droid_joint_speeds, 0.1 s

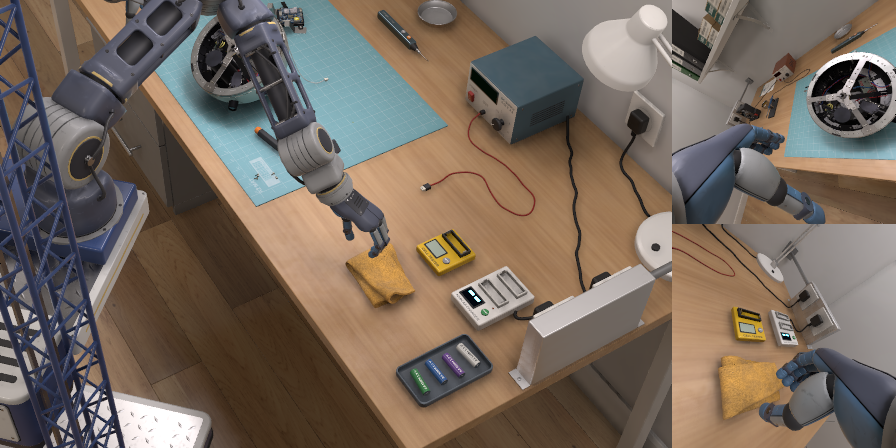R joints 22 66 -62 123 125 31 -69, 329 -608 849, 0 0 -100, -18 -98 0, 35, tips 12 16 104, 18 64 105, 3 64 106, -11 65 103. L joints -26 21 9 121 -76 23 102, 632 -94 993, 0 0 -100, -100 0 0, 81, tips 13 10 103, 18 -89 104, 3 -89 105, -11 -90 102. Torso joints 546. Camera -909 -828 2313, 65 14 -75, 24 -97 2

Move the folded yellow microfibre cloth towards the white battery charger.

[0.21, 0.22, -0.11, -0.08, 0.08, 0.63, -0.62, 0.56, 0.000, 0.000, 0.000, 0.000, 0.000, 0.000, 0.000, 0.000, 0.000, 0.000, 0.000, 0.000, 0.00, 0.00, 0.00, 0.00, 0.00, 0.00, 0.00, 0.00, 0.000, 0.000, 0.000, 0.000, 0.000, 0.000, 0.000, 0.000, 0.000, 0.000, 0.000, 0.000, 0.000]
